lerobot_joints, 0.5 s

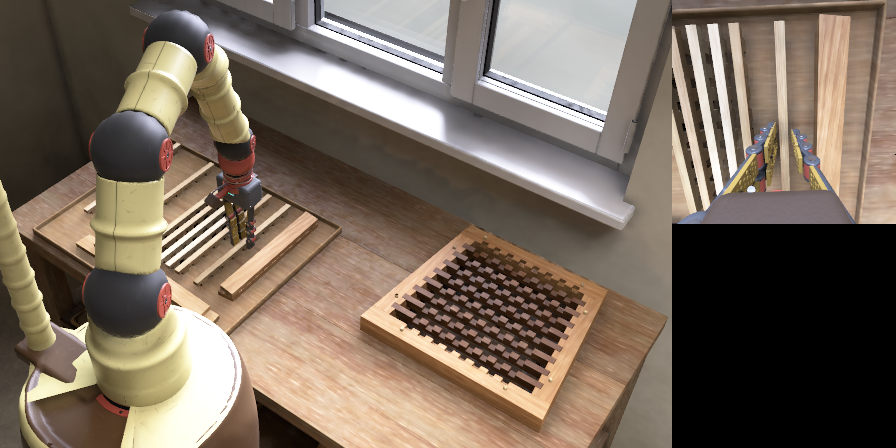R joints -24 27 41 86 0 25 25, 530 227 39, 0 0 -100, -2 -100 0, 23. Torso joints 259. Base. Camera -485 -761 1388, 59 43 -68, 58 -81 0
{"j1.pos": -24.3, "j2.pos": 27.2, "j3.pos": 41.1, "j4.pos": 85.9, "j5.pos": 0.4, "j6.pos": 25.4, "j7.pos": 25.1, "grip.pos": 18, "t1.pos": 259.3, "forward.pos": 0.0, "left.pos": 0.0, "turn_left.pos": 0.0}

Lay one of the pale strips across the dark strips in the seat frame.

{"j1.pos": -24.3, "j2.pos": 27.2, "j3.pos": 41.1, "j4.pos": 85.9, "j5.pos": 0.4, "j6.pos": 25.4, "j7.pos": 25.1, "grip.pos": 7, "t1.pos": 259.2, "forward.pos": 0.0, "left.pos": -0.1, "turn_left.pos": 0.0}
